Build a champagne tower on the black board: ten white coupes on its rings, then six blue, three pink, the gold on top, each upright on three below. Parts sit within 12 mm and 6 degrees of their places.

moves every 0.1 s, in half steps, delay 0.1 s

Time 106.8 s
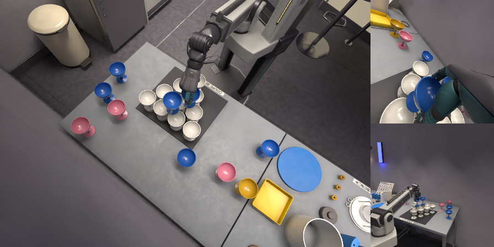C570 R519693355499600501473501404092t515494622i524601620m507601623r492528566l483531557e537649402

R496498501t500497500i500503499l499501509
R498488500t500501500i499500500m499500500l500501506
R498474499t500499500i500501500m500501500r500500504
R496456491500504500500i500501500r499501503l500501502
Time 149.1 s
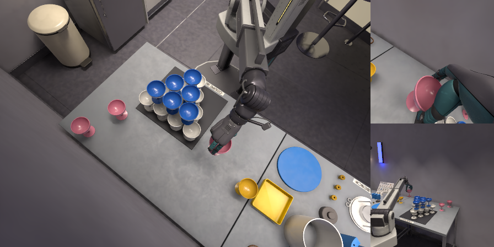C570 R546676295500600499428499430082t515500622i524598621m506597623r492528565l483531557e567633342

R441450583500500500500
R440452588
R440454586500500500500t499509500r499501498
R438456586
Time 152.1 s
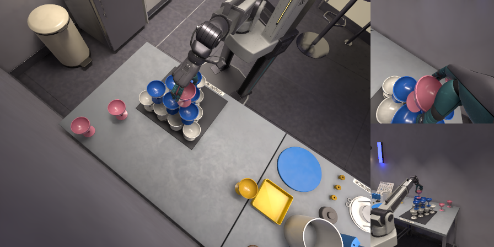C570 R511668344501600499428500430093t515493622i524602620m506603623r492528567l483532558e539628388

R487454499500502500500t500497500m500502500r500501505l500500509
R474438502r500501505l500501508
R443444503502504500500r500501503l500500505
R414462501502506500500r500501502l500501502
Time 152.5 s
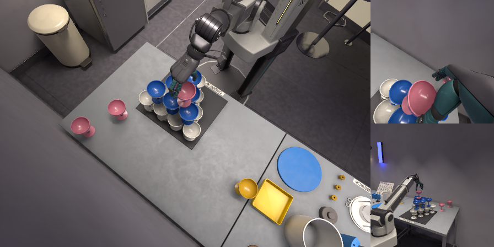C570 R508658344501600499428500431093t515490622i524603619m506605623r492531577l482532568e534618386

R396494501500506500500l500501502
R392524502500506500500
R394546504
R397558505499504502500
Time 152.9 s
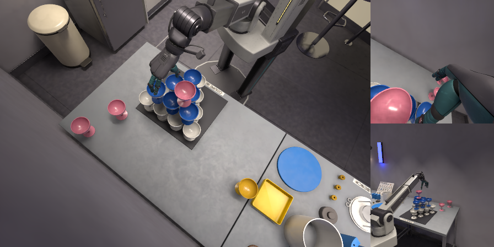C570 R487658344502600500425501434093t515490622i524604619m506605623r492531578l482532570e515620384

R400566504499506502500l500500501
R404572502500506502500
R408574501500506502500
R411574504499506502500
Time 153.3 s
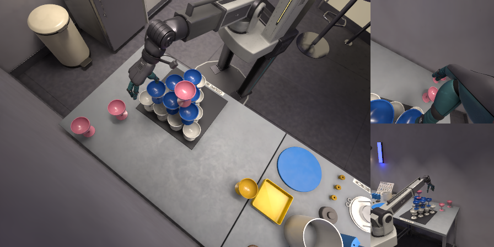C570 R466673345502600500423501437093t515490622i524604619m506605623r492532578l482532570e498632383

R413574506499506502500
R414574508500506502500
R413576506500506500500
R415580503500506500500
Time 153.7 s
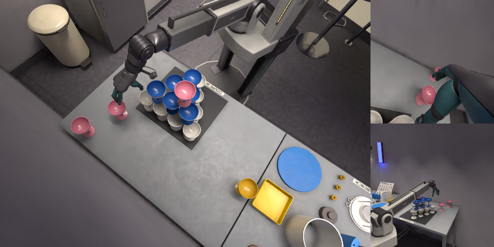C570 R450686345501600500420501440093t515490622i524604619m506605623r492532578l482532570e486642383

R418584502500506502500
R424584501499506502500
R443574501499504502500
R464560502
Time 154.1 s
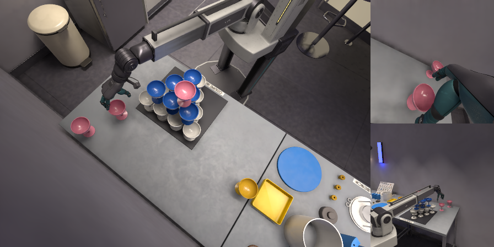C570 R431705346501600500418501443093t515490622i524604619m506605623r492532578l482532570e469660381

R484540504500502502500
R495522503
hold
hold
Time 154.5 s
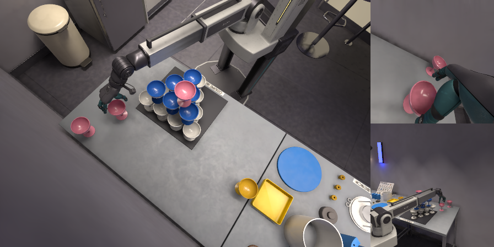C570 R427713346501600500417501444093t515490622i524604619m506605623r492532578l482532570e467665381

hold
R499512502
R497526503t500502500i500499501m500498500
R499532502t500504501i500498501
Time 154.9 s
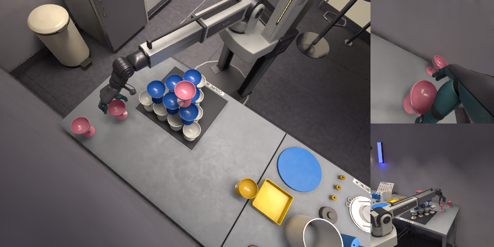C570 R427715346500600500417500444093t515490622i524603619m506605623r492532578l482532570e467667381

R500532502t500508501i500497501m500496501r500499496l501499497
R500522502t500502500m500497500r499500500l500500501
R499512502t500503499i500496501m500495500r500500501
Rt500505499i500493502m500493500r500500501
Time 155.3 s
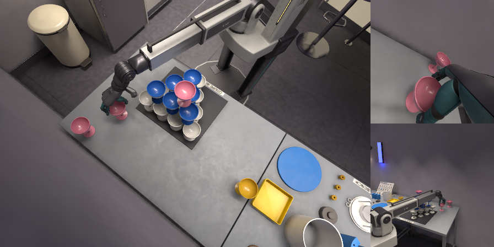C570 R427720346500600500417500444089t515495623i524600620m506600623r491531578l482532570e467671381

Rt500508499i500491502m500490500
Rt500499500i500503499m500496500
Rt500501500i499501500m500501500
Rt500506501i499498501m500499500r500500498l501500499
